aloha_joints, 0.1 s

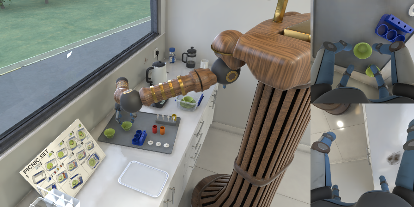R joints 71 73 -105 103 71 -79 61, 607 -424 120, -1 2 -100, 90 -43 -2, 195, tips 0 -110 179, 146 0 158, 0 110 179, -146 0 157. L joints 67 76 -106 90 75 -74 46, 661 479 103, 0 0 -100, -94 -33 0, 89, tips 0 54 179, 54 0 179, 0 -54 178, -55 0 179. Torso joints 504. Base. Camera -478 1032 1102, 67 -47 -57, -59 -81 -2
[1.168, 1.323, -1.853, 1.566, 1.313, -1.293, 0.808, 0.46, 0.000, 0.054, 0.179, 0.054, 0.000, 0.179, 0.000, -0.054, 0.178, -0.055, 0.000, 0.179, 1.246, 1.280, -1.834, 1.793, 1.243, -1.387, 1.061, 1.00, 0.000, -0.110, 0.179, 0.146, 0.000, 0.158, 0.000, 0.110, 0.179, -0.146, 0.000, 0.157, 0.504, 0.000, 0.000, 0.000]

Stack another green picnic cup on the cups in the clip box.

[1.168, 1.311, -1.859, 1.556, 1.303, -1.285, 0.803, 0.48, 0.000, 0.057, 0.179, 0.057, 0.000, 0.179, 0.000, -0.057, 0.179, -0.058, 0.000, 0.179, 1.246, 1.280, -1.834, 1.793, 1.243, -1.387, 1.061, 1.00, 0.000, -0.110, 0.179, 0.145, 0.000, 0.158, 0.000, 0.110, 0.179, -0.145, 0.000, 0.158, 0.504, 0.000, 0.000, 0.000]
